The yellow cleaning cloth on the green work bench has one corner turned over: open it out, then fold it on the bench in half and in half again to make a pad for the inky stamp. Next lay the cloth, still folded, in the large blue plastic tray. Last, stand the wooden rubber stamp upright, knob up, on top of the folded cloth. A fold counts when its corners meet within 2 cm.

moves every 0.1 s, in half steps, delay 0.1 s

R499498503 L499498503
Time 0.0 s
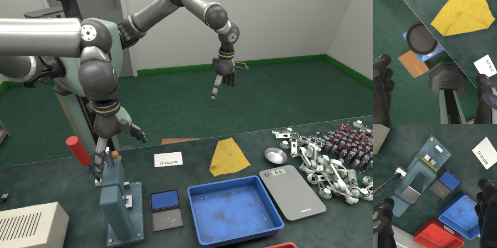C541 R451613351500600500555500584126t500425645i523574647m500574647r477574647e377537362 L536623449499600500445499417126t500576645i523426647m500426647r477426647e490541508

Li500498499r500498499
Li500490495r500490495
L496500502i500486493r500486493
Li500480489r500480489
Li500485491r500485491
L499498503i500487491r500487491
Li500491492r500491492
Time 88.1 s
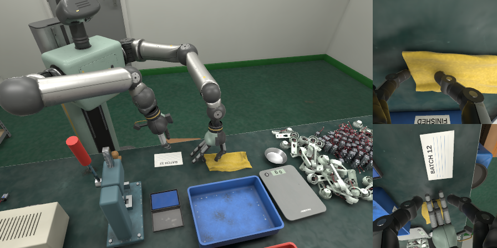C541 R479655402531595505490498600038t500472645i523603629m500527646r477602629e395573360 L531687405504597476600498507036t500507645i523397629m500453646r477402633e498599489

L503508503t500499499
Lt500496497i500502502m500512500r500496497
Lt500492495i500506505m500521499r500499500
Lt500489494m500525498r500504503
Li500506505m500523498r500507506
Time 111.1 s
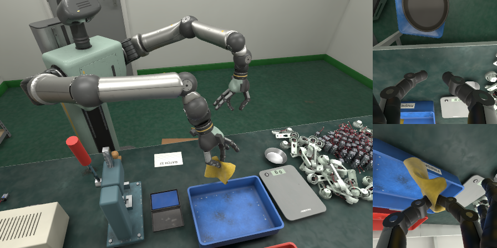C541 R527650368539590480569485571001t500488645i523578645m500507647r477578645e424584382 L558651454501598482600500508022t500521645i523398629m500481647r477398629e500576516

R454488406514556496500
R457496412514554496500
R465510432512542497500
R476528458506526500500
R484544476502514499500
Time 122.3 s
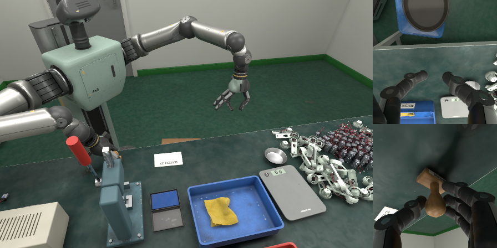C541 R420676400525591532422500562024t500479645i523519647m500521647r477520646e336598344 L558651454502598482600500508022t500521645i523398629m500481647r477398629e500577516

Rt500507498i500498499m500496499r500498499
Rt500511496i500496498m500494498r500496499
Rm500493498r500496499
Rt500510496i500495499m500490497r500495499
Rm500489497
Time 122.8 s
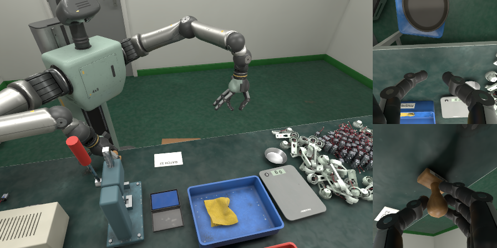C541 R420676400525591532422500562021t500483644i523515645m500522647r477516645e336598344 L558651454502598482600500508022t500521645i523398629m500481647r477398629e500577516

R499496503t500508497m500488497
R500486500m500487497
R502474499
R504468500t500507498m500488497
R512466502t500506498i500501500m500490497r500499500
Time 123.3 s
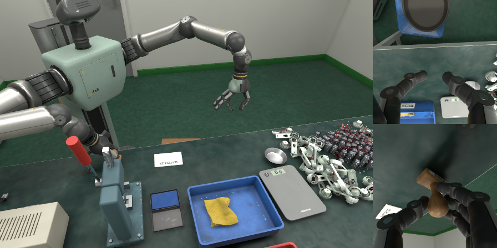C541 R420673399525591532422500562021t500483643i523511645m500522647r477514645e335597344 L558651454502598482600500508022t500521645i523398629m500481647r477398629e500577516

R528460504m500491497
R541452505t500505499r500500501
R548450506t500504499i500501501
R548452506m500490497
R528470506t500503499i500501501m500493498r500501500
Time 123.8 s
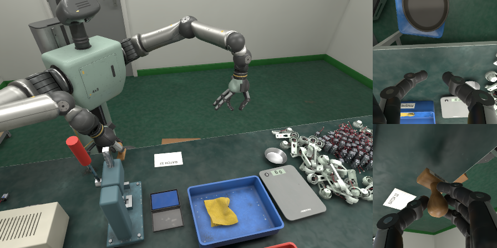C541 R428662400525591532422500562021t500483644i523512645m500521647r477514646e343590344 L558651454502598482600500508022t500521645i523398629m500481647r477398629e500577516

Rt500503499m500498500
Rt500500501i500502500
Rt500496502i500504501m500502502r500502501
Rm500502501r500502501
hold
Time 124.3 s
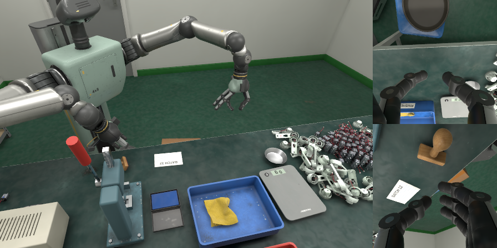C541 R432658400525591532422500562013t500485644i523514646m500515646r477515646e347587344 L558651454502598482600500508022t500521645i523398629m500481647r477398629e500577516

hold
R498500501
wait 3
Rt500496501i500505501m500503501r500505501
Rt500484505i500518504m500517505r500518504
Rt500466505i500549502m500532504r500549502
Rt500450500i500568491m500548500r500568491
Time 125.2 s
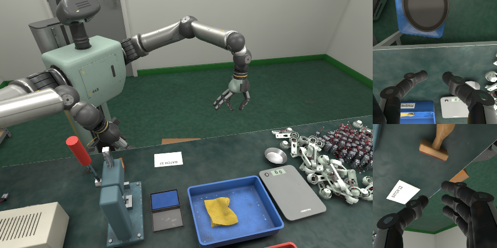C541 R432658400525591532422500562025t500478646i523522648m500521648r477522648e347587344 L558651454502598482600500508022t500521645i523398629m500481647r477398629e500577516

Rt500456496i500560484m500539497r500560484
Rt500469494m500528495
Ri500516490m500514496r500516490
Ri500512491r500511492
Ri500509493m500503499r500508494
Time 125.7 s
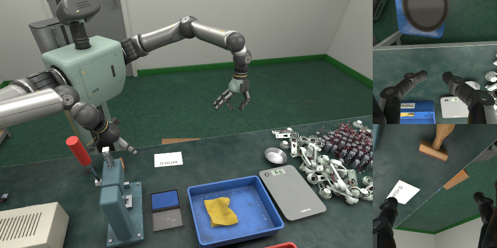C541 R432658400525591532422500562126t500428646i523593636m500571647r477593636e347587344 L558651454502598482600500508022t500521645i523398629m500481647r477398629e500577516

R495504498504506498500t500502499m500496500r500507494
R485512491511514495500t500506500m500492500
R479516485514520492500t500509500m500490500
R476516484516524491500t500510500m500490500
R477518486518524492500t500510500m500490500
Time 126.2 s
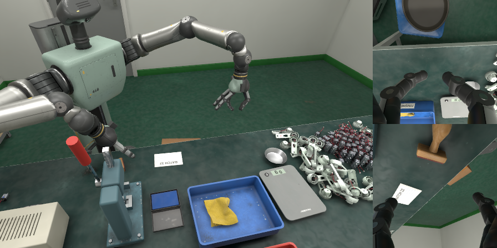C541 R430660398531588536428498569117t500431645i523602630m500566647r477602629e338593344 L558651454502598482600500508022t500521645i523398629m500481647r477398629e500577516

R479518485518522492500t500508500m500489500
R477518486517522493500t500506500m500489500
R477518486517524493500t500506500m500489500
R479518487517522493500t500506499m500489500
R483520490514518492500t500507499m500489500
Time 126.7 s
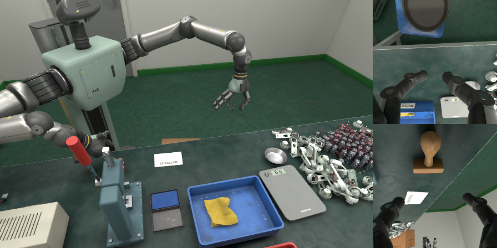C541 R424666394546579541445489583090t500442646i523602630m500550647r477602629e318607350 L558651454502598482600500508022t500521645i523398629m500481647r477398629e500577516

R487520495510516494500t500508499m500488500
R488520496507512497500t500509500m500488500
R490522498506508498500t500509500m500488500
R491522499506508498500t500509500m500488500
R492522501506508498500t500509500m500489500
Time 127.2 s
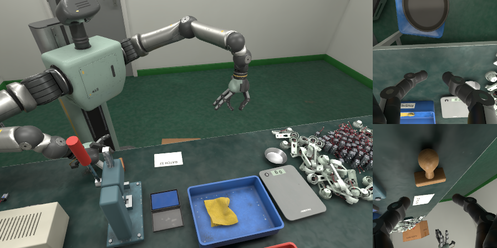C541 R421672392555572542456483588063t500453645i523602630m500534647r477602629e306613356 L558651454502598482600500508022t500521645i523398629m500481647r477398629e500577515

R492522501506508498500t500509500m500494500
R494518500506506498500t500510500m500496500
R496508502502504499500t500511500
R499500503t500512500
Rt500502500m500496499
